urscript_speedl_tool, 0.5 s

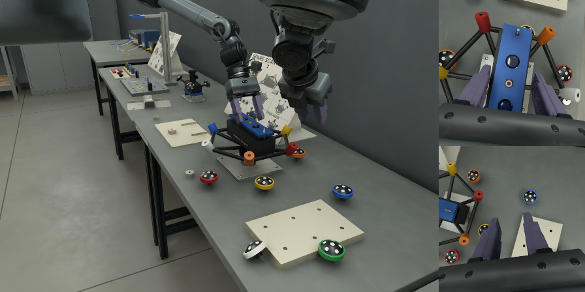R 212 265 722, 37 82 44, 76 0 -65, 36. L 93 359 965, 24 82 -52, -90 -1 -43, 64. Base. Camera 531, 0 43 90, 100 0 0

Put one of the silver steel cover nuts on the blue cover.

speedl(in_tool([0.000, 0.000, 0.000, 0.00, 0.00, 0.00]), a=5) # right
rq_move(157) # right
speedl(in_tool([-0.004, 0.094, -0.023, 0.14, -0.27, -0.45]), a=5) # left
rq_move(83) # left
set_base([0.000, 0.000, 0.000])
